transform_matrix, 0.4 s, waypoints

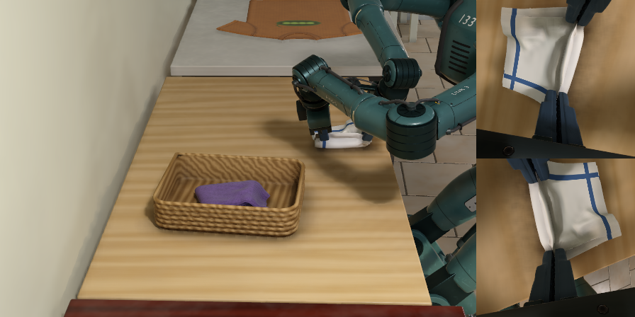R 318 76 39, 24 -45 -86, 5 -88 48, 2. L 417 80 41, -17 -47 -86, -5 88 -47, 2. Base. Camera 507 1676 758, 6 -90 -44, -100 -6 -2
right matrix: 0.970 0.048 0.238 0.318 0.155 -0.878 -0.453 0.076 0.188 0.476 -0.859 0.039; gripper: 0.002
left matrix: -0.983 -0.054 -0.174 0.417 0.036 0.879 -0.475 0.080 0.179 -0.473 -0.863 0.041; gripper: 0.002
base: 0.000 0.000 0.000

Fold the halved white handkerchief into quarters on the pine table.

right matrix: 0.970 0.045 0.239 0.316 0.161 -0.858 -0.489 0.092 0.183 0.512 -0.839 0.026; gripper: 0.000
left matrix: -0.984 -0.052 -0.173 0.416 0.046 0.855 -0.516 0.097 0.175 -0.516 -0.839 0.028; gripper: 0.001
